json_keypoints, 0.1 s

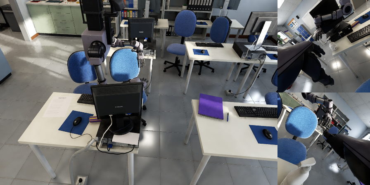R 399 -107 927, 4 39 -92, 10 92 39, 28, tips 55 104 75, 30 140 101, 5 154 102, -20 145 97, -44 120 88. L 354 243 976, 5 -25 -97, -20 94 -26, 83, tips 15 2 125, 25 -96 126, 5 -96 125, -15 -96 122, -38 -94 107. Base. Camera 474 -1436 1979, -5 77 -64, 100 9 2
{"right": {"points": [394.6, -153.9, 1037.0, 397.1, -129.2, 917.1, 401.6, -85.2, 935.9], "thumb": [55.3, 103.7, 74.5], "index": [29.9, 140.0, 101.1], "middle": [5.0, 153.5, 102.1], "ring": [-20.1, 144.9, 97.4], "little": [-43.8, 120.0, 88.1]}, "left": {"points": [347.8, 273.4, 1092.3, 343.7, 291.6, 963.1, 364.7, 194.2, 989.9], "thumb": [15.0, 2.3, 124.7], "index": [25.0, -95.7, 125.6], "middle": [5.0, -96.1, 125.2], "ring": [-15.2, -95.8, 121.6], "little": [-38.0, -94.3, 107.1]}, "base": [0.0, 0.0, 0.000]}

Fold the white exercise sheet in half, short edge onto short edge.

{"right": {"points": [393.9, -153.9, 1036.7, 396.3, -129.0, 916.9, 400.9, -85.3, 935.6], "thumb": [55.1, 103.8, 74.6], "index": [30.7, 143.0, 97.2], "middle": [5.0, 153.0, 102.0], "ring": [-19.8, 144.9, 97.5], "little": [-44.4, 122.3, 85.1]}, "left": {"points": [347.1, 273.6, 1092.1, 343.0, 291.5, 962.8, 364.0, 194.3, 989.7], "thumb": [15.1, 1.4, 124.7], "index": [25.0, -95.5, 125.6], "middle": [5.0, -95.9, 125.1], "ring": [-15.1, -96.0, 121.6], "little": [-37.6, -94.5, 107.1]}, "base": [-63.2, 0.0, 0.000]}
